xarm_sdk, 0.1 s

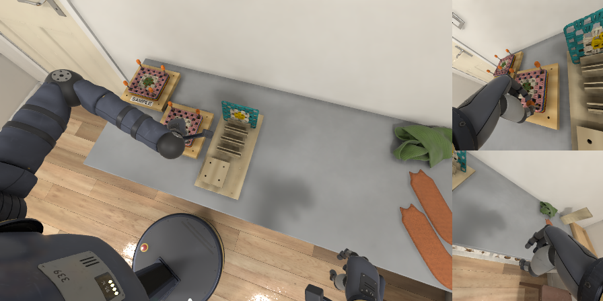R 470 -386 197, 0 0 -100, 99 12 0, 15, tips 15 26 124, 15 68 126, 6 43 74, -10 40 66, -22 39 59. L 481 210 104, 2 3 -100, -55 -83 -4, 3, tips 15 -33 124, 16 -60 125, 7 -43 65, -10 -41 58, -21 -40 52. Base. Camera 368 -139 794, 23 27 -93, 67 -74 -5
right.set_servo_cartesian([469.9, -386.0, 197.5, 179.8, 0.1, 96.7])
right.set_gripper_position(135)
right.move_thumb(14.5, 25.6, 123.8)
right.move_index(15.2, 68.4, 125.8)
right.move_middle(6.3, 43.1, 73.9)
right.move_ring(-9.7, 39.9, 65.5)
right.move_little(-21.6, 38.9, 59.0)
left.set_servo_cartesian([480.8, 209.8, 103.5, -178.0, -0.1, -33.3])
left.set_gripper_position(30)
left.move_thumb(15.2, -33.2, 123.7)
left.move_index(15.7, -59.7, 124.8)
left.move_middle(6.7, -43.4, 64.9)
left.move_ring(-9.6, -40.6, 57.8)
left.move_little(-21.2, -39.9, 52.5)
base.move(0.0, 0.0, 0.0)

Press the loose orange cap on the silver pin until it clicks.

right.set_servo_cartesian([470.1, -386.1, 197.3, 179.8, 0.1, 96.7])
right.set_gripper_position(136)
right.move_thumb(14.7, 25.8, 123.8)
right.move_index(15.0, 68.2, 125.7)
right.move_ring(-9.7, 39.9, 65.7)
right.move_little(-21.2, 39.0, 58.6)
left.set_servo_cartesian([481.9, 209.7, 99.4, -178.0, 0.0, -33.4])
left.set_gripper_position(0)
left.move_thumb(16.2, -39.2, 121.7)
left.move_index(16.1, -54.3, 123.4)
left.move_middle(6.7, -44.4, 63.8)
left.move_ring(-10.6, -41.6, 56.8)
left.move_little(-21.1, -40.8, 51.6)
base.move(0.1, 0.1, 0.0)
